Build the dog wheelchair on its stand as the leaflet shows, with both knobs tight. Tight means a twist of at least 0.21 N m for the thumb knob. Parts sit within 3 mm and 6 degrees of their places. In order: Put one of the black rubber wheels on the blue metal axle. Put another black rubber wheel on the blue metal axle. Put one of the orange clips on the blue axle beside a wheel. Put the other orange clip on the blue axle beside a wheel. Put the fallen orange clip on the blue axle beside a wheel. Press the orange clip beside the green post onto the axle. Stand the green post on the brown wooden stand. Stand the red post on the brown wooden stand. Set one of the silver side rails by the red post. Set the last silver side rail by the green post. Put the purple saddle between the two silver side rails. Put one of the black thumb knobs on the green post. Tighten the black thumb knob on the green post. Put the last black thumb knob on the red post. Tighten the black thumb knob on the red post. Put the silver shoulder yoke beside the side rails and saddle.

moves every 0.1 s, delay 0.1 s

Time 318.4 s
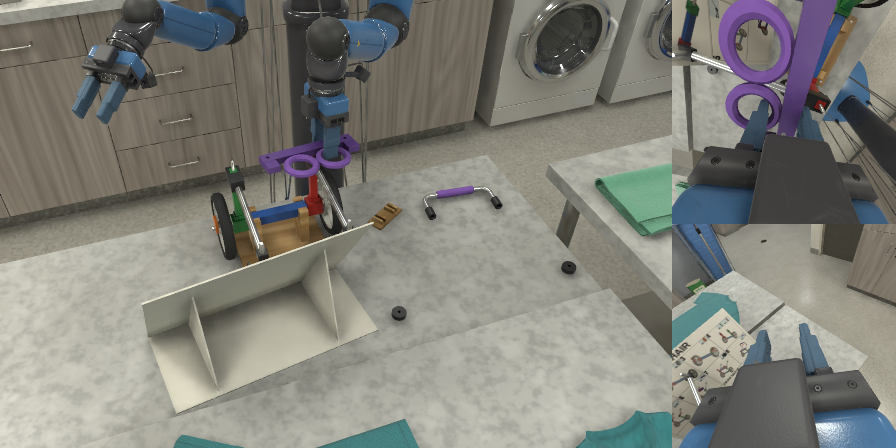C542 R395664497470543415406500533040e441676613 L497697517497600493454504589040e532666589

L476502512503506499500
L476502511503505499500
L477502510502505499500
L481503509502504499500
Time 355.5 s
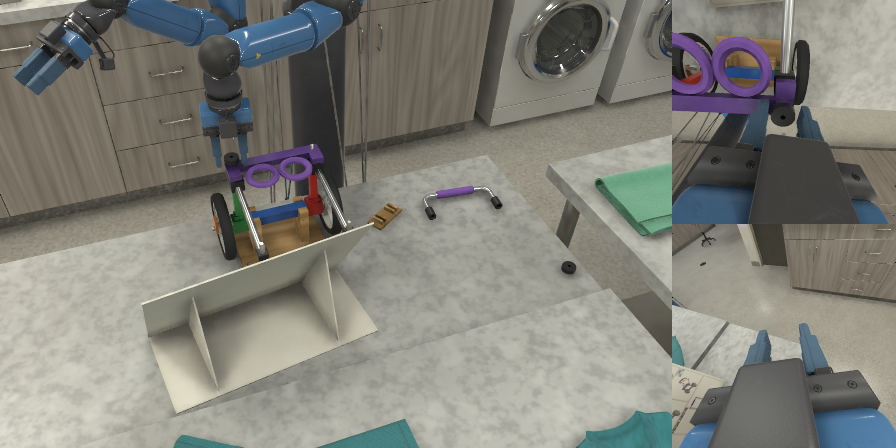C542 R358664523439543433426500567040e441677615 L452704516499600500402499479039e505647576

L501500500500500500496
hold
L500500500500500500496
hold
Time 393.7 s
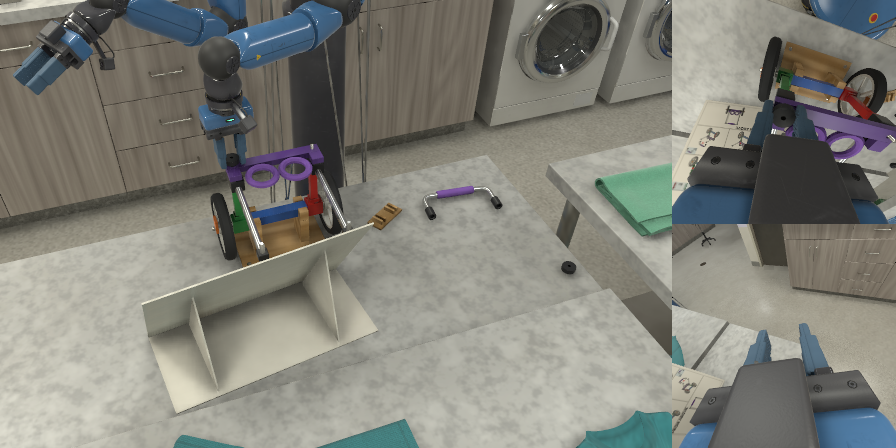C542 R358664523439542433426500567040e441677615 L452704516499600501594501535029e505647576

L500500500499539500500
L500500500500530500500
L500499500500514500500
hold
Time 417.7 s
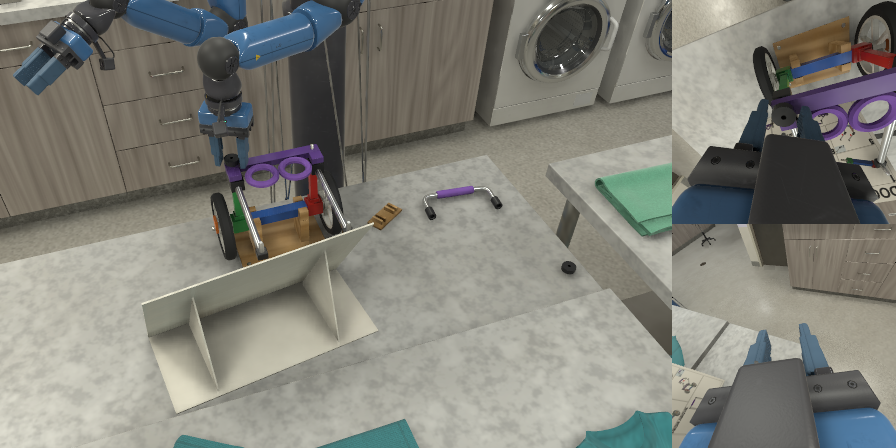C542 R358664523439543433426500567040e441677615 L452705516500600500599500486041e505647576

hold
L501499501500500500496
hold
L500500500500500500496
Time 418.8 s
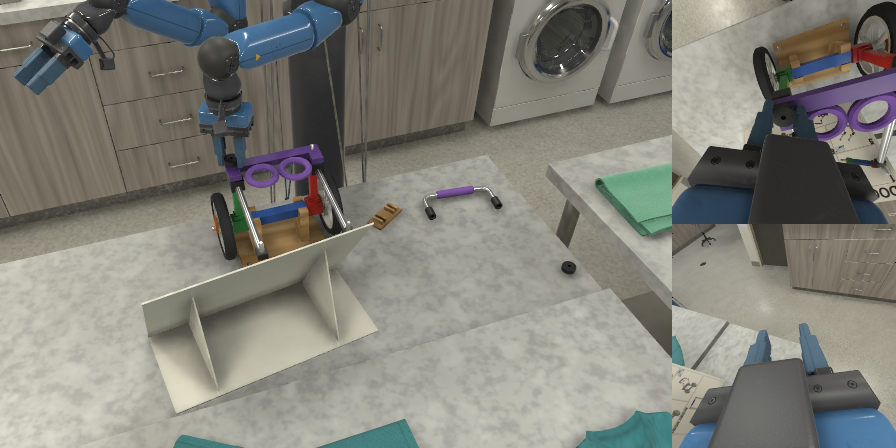C542 R358664523439543433426500567040e441677615 L452704516500600500599500486029e505647576

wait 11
L500500500500500500516
hold
hold
hold
hold
hold
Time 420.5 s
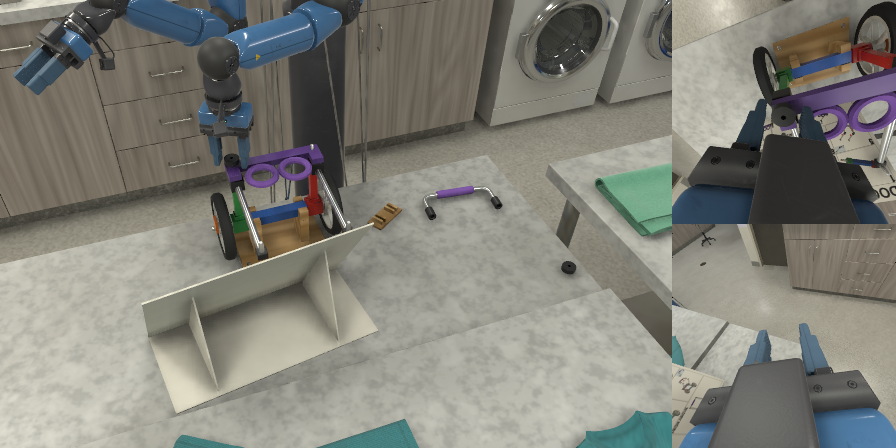C542 R358664523439543433426500567040e441677615 L452704516500600500599500486045e505647576

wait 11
L500499500500493500500
L500499500500481500500
L500500500500473500500
L500500501500470500500
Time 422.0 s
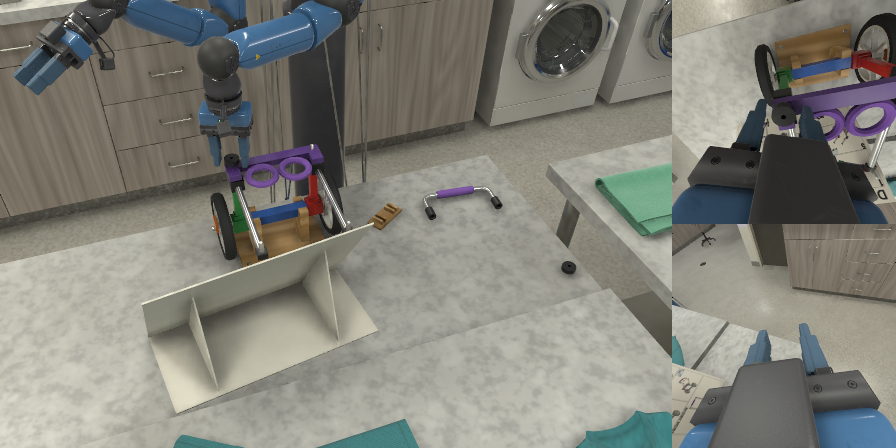C542 R358664523439543433426500567040e441677615 L452704516500600500600500499045e505647576

L500500501500469500500
L500500500500470500500
L501500500500470500500
L501499500500470500500
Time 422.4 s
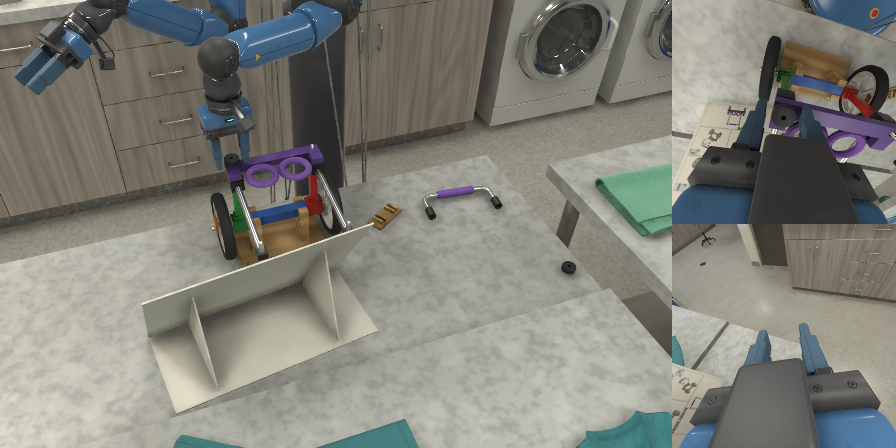C542 R358664523439543433426500567040e441677615 L452704516500600500590500544045e505647576

L500500501500470500500
L500500501501470500500
L500500500501470500500
L500499499500470500500
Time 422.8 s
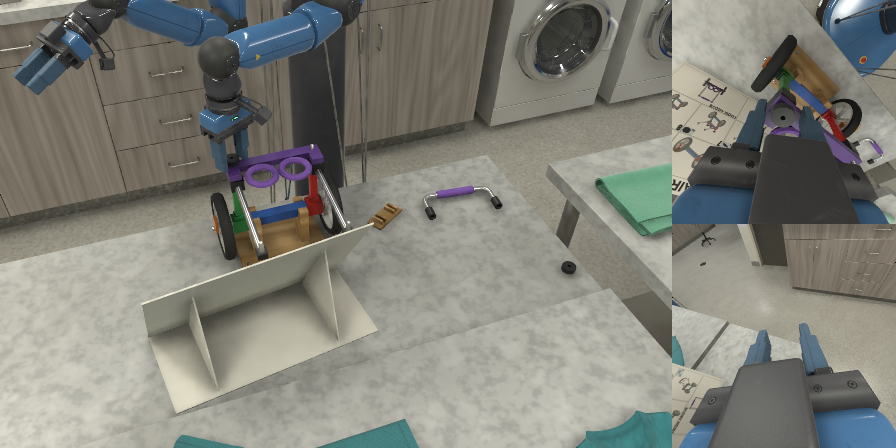C542 R358664523439543433426500567040e441677615 L452705516500600500560500580045e505647576

L500499500500470500500
L501500501500471500500
L501500500500471500500
L500500500500470500500
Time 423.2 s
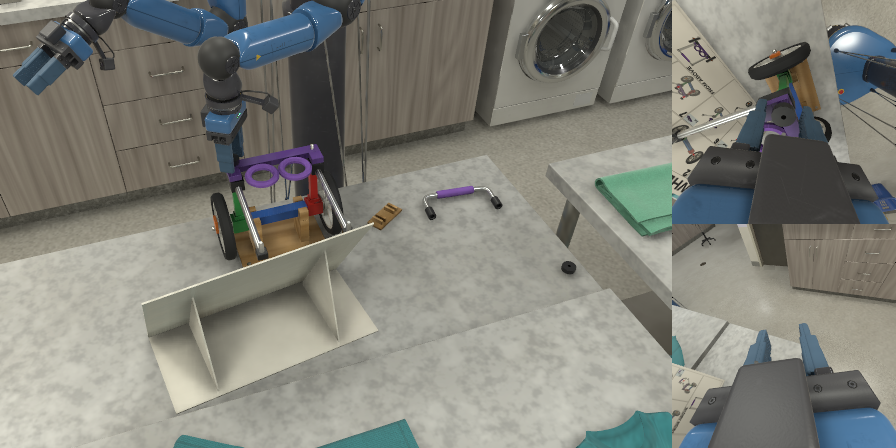C542 R358664523439543433426500567040e441677615 L452704516499600500518500598045e505647576

L499499500500470500500
L500500501500470500500
L500500501501470500500
L500500500501470500500
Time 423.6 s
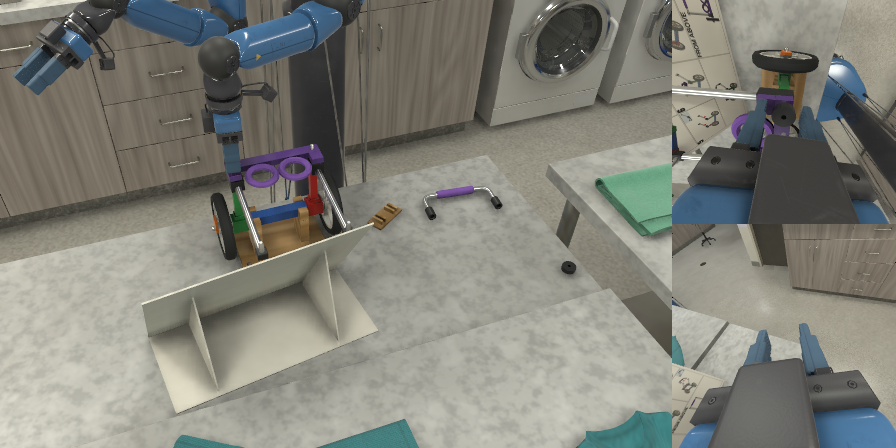C542 R358664523439543433426500567040e441677615 L452704516499600500472500596045e505647576

L500499499500470500500
L500499500500470500500
L500500501500471500500
L500500501500470500500
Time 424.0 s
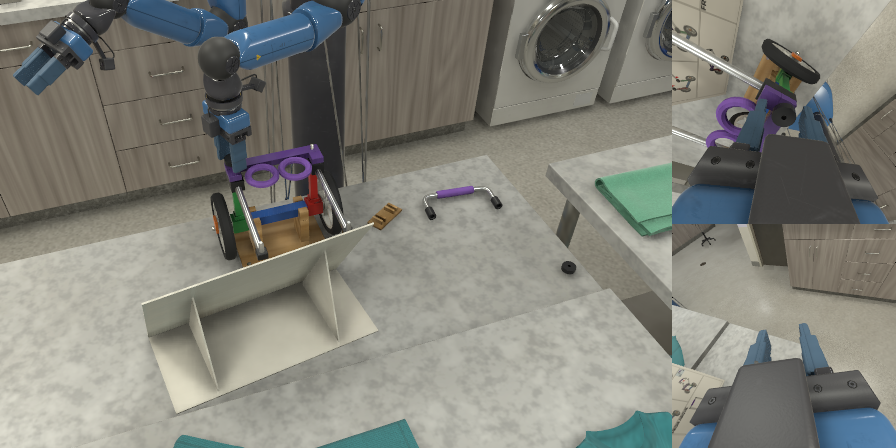C542 R358664523439543433426500567040e441677615 L452704516499600500432499573045e505647576

L500500500500470500500
L500500500500470500500
L500499500500470500500
L500499500501477500500
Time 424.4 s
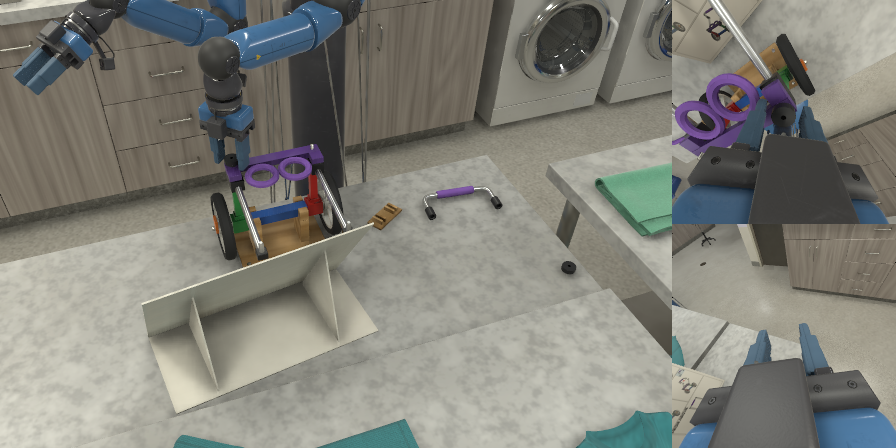C542 R358664523439543433426500567040e441677615 L452704516499600500406499535045e505647576

L500500500501490500500
L500500500500498500500
hold
hold
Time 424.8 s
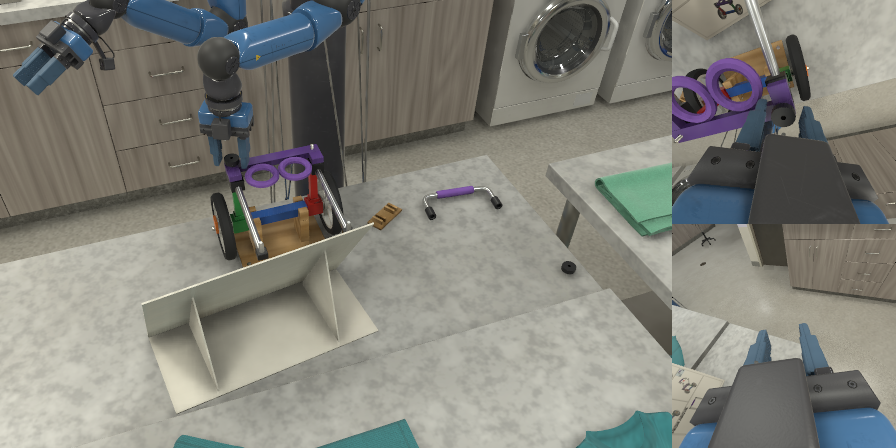C542 R358664523439543433426500567040e441677615 L452704516499600501401499514045e505647576

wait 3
L501500500500500500496
hold
hold
L500499500500500500496
hold
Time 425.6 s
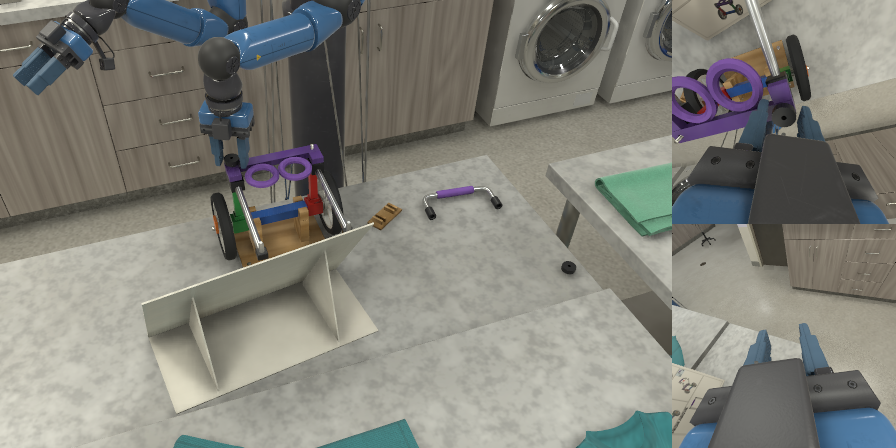C542 R358664523439543433426500567040e441677615 L452704516499600500401499514041e505647576

L500500500500500500496
L500500500
L500499500500500500496
hold
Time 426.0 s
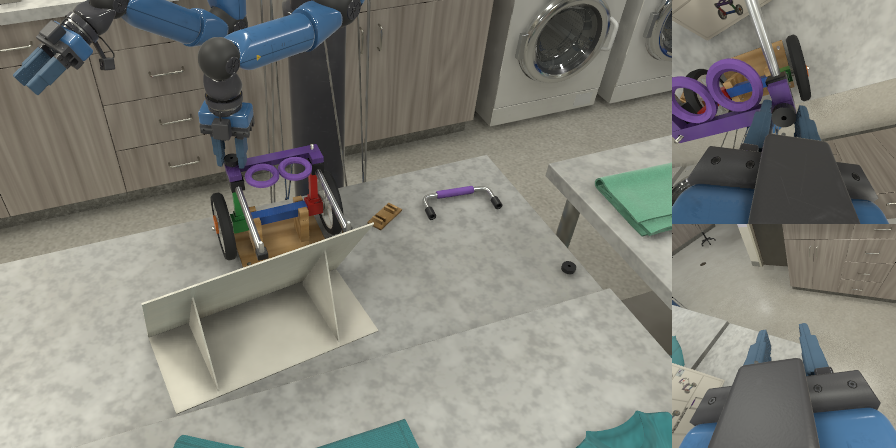C542 R358664523439543433426500567040e441677615 L452704516499600501401499514033e505647576

L500500500500500500496
hold
hold
hold
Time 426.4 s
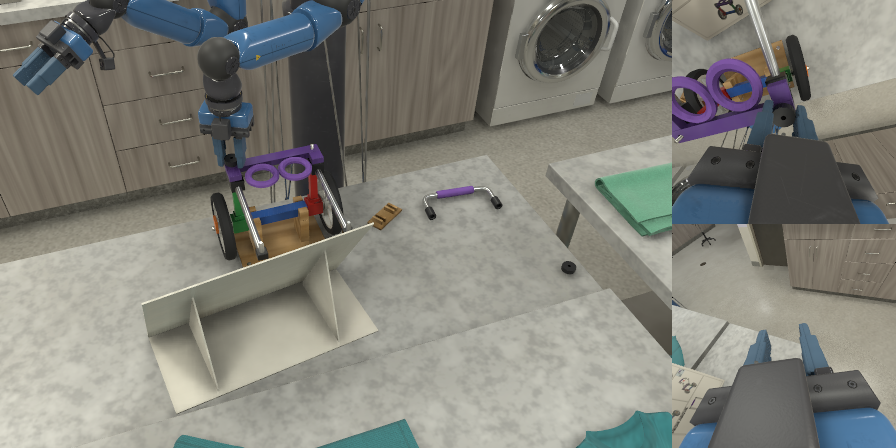C542 R358664523439543433426500567040e441677615 L452704516499600501401499514029e505647576

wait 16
L500500500500504500500
L500500500500510500500
L500500500500513500500
L500500500500515500500
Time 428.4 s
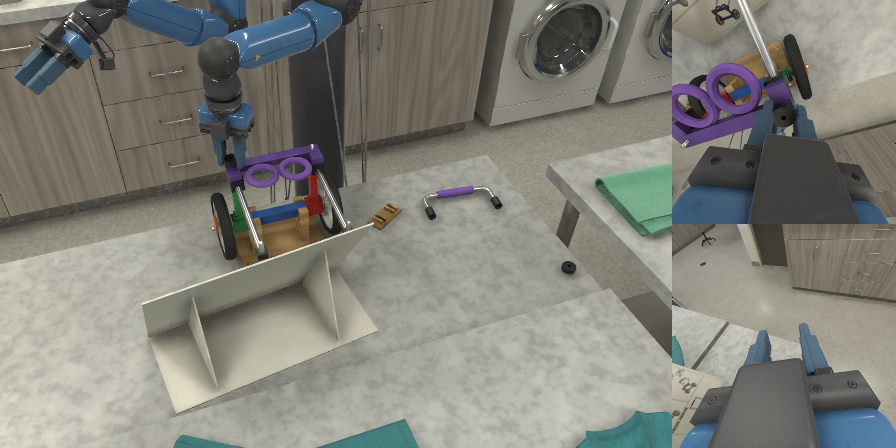C542 R358664523439543433426500567040e441677615 L452704516499600501403499524029e505647576

L500500500500515500500
L500500500500515500500
L500500500500515500500
L500500500500515500500
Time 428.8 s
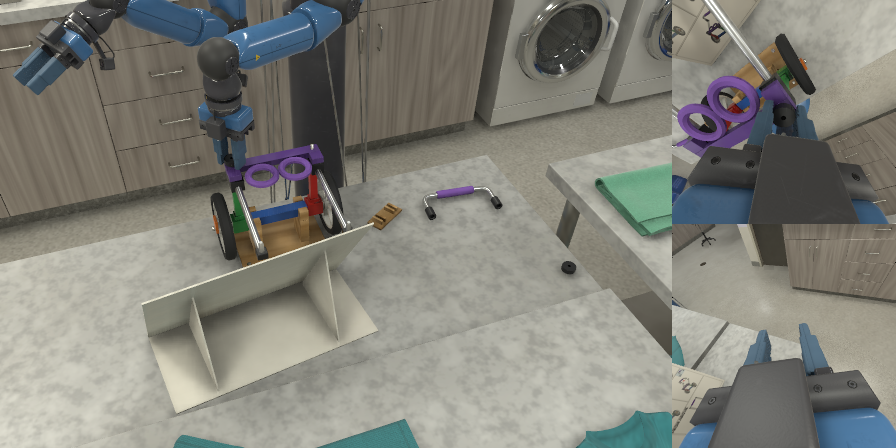C542 R358664523439543433426500567040e441677615 L452704516500600501411499546029e505646576

L500500500499515500500
L500500501499515500500
L500500500500515500500
L500500500500515500500
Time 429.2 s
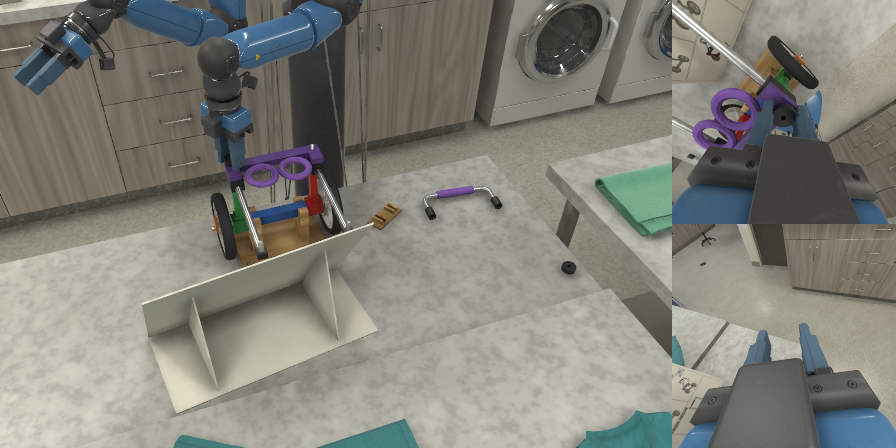C542 R358664523439543433426500567040e441677615 L452704516500600500424500565029e505647576

L500500500500515500500
L500500500500515500500
L500500500500515500500
L500500500500515500500
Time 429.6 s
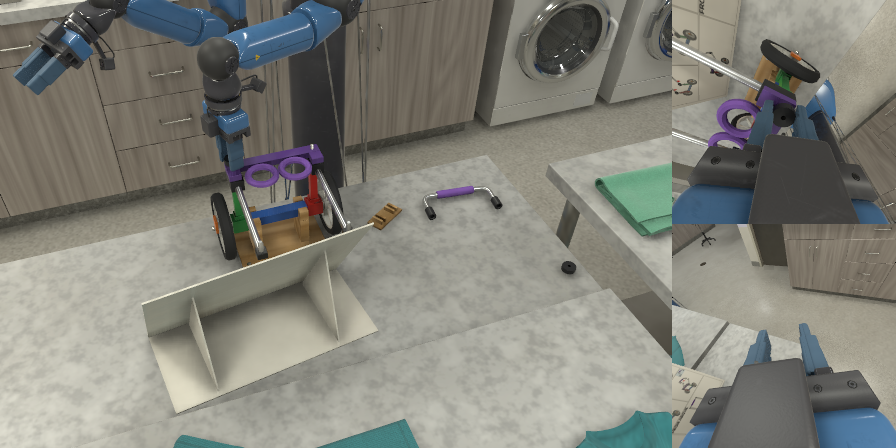C542 R358664523439543433426500567040e441677615 L452704516500600501441499581029e505646576

L500500500500515500500
L500500500500515500500
L500500500500511500500
L500500500500505500500
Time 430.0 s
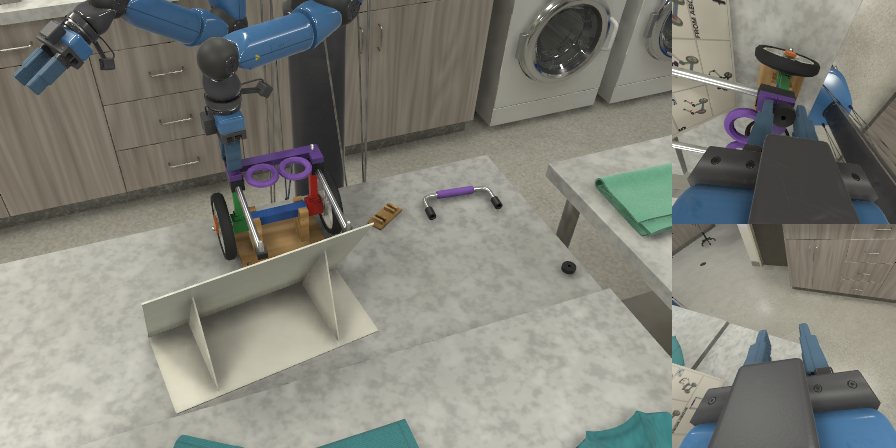C542 R358664523439543433426500567040e441677615 L452704516500600501461499592029e505646576

hold
hold
L500500501500508500500
L500500501500523500500
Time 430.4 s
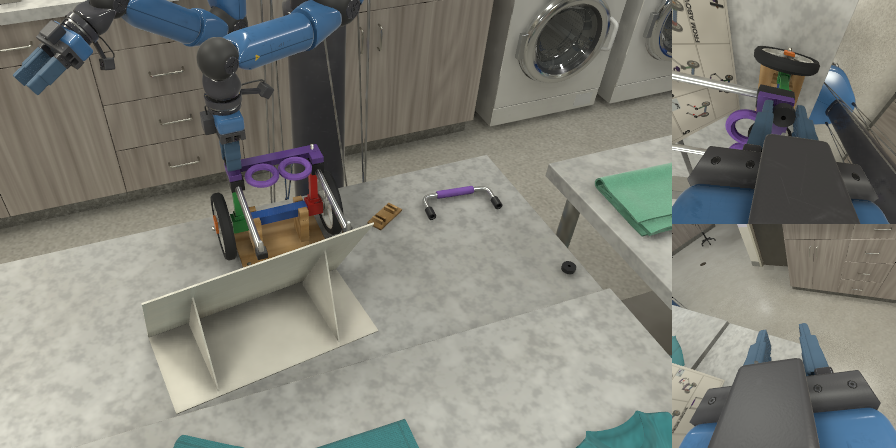C542 R358664523439543433426500567040e441677615 L452704516500600501465499594029e505646576

L500500500500533500500
L500500500500536500500
L500500501500536500500
L500500501500536500500
